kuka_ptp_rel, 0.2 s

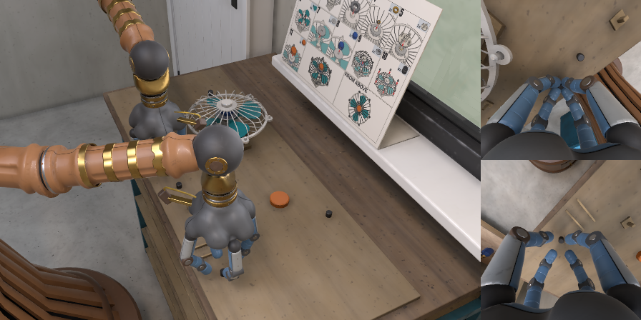R joints 64 -13 -39 111 -9 -100 -27, 447 -346 58, 0 0 -100, 100 0 0, 40, tips 0 -33 178, 25 0 179, 0 26 179, -25 0 179. L joints 32 52 -120 103 -135 76 -3, 440 0 46, 0 0 -100, 0 -100 0, 9, tips 0 15 179, 15 0 180, 0 -14 180, -15 0 180. Torso joints 574. Base. Camera 230 -881 819, 33 68 -65, 90 -43 0

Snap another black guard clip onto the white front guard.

R: GRIP(28.8)
R: SET_thumb({thumb_x 0.0, thumb_y 0.6, thumb_z -0.2})
R: SET_index({index_x -0.9, index_y 0.0, index_z -0.1})
R: SET_middle({middle_x 0.0, middle_y -2.8, middle_z -0.2})
R: SET_ring({ring_x 0.9, ring_y 0.0, ring_z -0.1})
L: PTP_REL {A1 0.50, A2 2.11, A3 0.15, A4 1.84, A5 1.65, A6 0.35, A7 -2.13}
L: GRIP(0.0)
